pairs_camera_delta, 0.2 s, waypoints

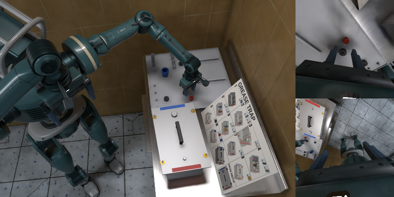R -208 28 704, 7 56 83, -72 60 -34, 110. L 222 -40 1315, 7 56 82, -79 53 -30, 43. Base. Camera 1144, -7 -56 -83

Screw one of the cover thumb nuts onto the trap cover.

L: position x=-5 y=-2 z=+9 grip=+1 | base forward=+0 left=+0 turn_left=+0.0
